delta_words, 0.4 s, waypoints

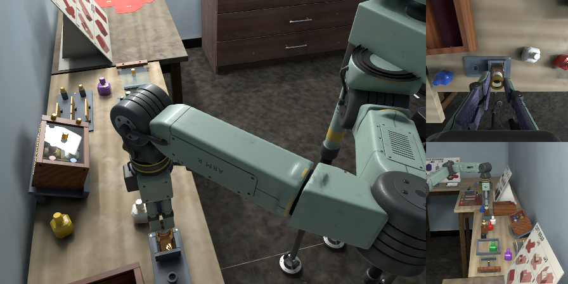R -99 568 396, 0 100 0, -25 0 97, 25. Camera 699, 0 69 72, 100 0 0

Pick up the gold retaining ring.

R down 4 tipaway 0 close 25
